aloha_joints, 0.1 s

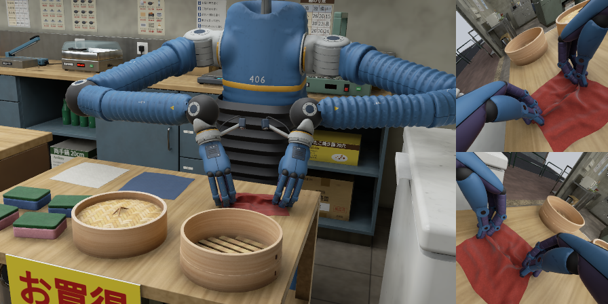R joints 79 29 -81 107 57 -67 59, 678 83 765, -19 16 -97, 89 43 -11, 0, tips 16 37 144, 22 52 141, 6 52 140, -10 50 137. L joints 82 59 -87 127 47 -73 93, 634 205 765, -4 -24 -97, -96 -24 10, 0, tips 16 -37 144, 23 -51 141, 6 -53 140, -10 -50 137. Torso joints 256. Camera 1719 409 1229, -91 -29 -30, -31 95 3
[1.431, 1.030, -1.510, 2.212, 0.823, -1.272, 1.615, 0.00, 0.016, -0.037, 0.144, 0.023, -0.051, 0.141, 0.006, -0.053, 0.140, -0.010, -0.050, 0.137, 1.383, 0.503, -1.412, 1.876, 0.993, -1.162, 1.030, 0.00, 0.016, 0.037, 0.144, 0.022, 0.052, 0.141, 0.006, 0.052, 0.140, -0.010, 0.050, 0.137, 0.256]

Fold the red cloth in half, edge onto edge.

[1.432, 1.029, -1.505, 2.191, 0.871, -1.260, 1.594, 0.00, 0.016, -0.042, 0.143, 0.022, -0.047, 0.140, 0.006, -0.051, 0.141, -0.010, -0.048, 0.137, 1.387, 0.492, -1.412, 1.851, 1.033, -1.176, 1.012, 0.00, 0.015, 0.043, 0.143, 0.022, 0.048, 0.140, 0.006, 0.051, 0.141, -0.011, 0.049, 0.138, 0.256]
